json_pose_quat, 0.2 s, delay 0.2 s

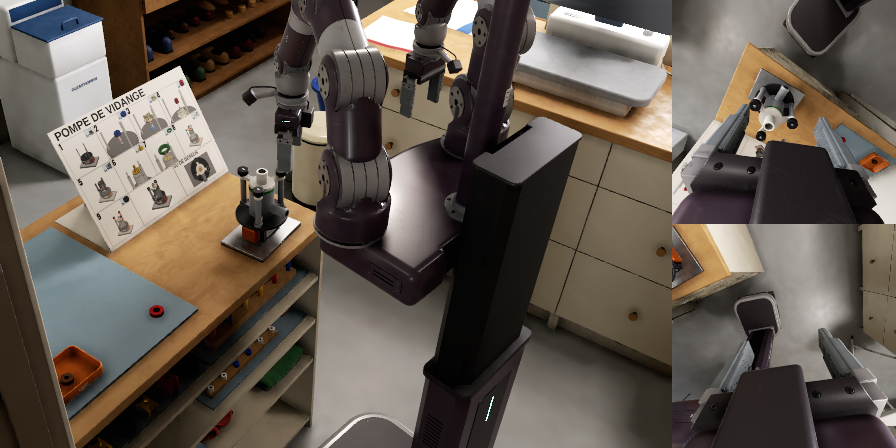R 278 -307 310, 0 0 -100, 0 -100 0, 94. L 385 10 262, 1 -1 -100, -53 84 -1, 94. Base. Camera -576 998 1159, 50 -61 -62, -74 -67 6
{"right": {"position": [0.278, -0.307, 0.310], "rotation": [0.001, -1.000, 0.000, 0.001], "gripper": 0.094}, "left": {"position": [0.385, 0.010, 0.262], "rotation": [0.005, -0.279, 0.960, -0.004], "gripper": 0.094}, "base": [0.000, 0.000, 0.000]}

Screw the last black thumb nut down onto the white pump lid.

{"right": {"rotation": [0.000, -1.000, 0.000, 0.000]}, "left": {"position": [0.364, 0.023, 0.282], "rotation": [0.001, -0.279, 0.960, -0.001]}}
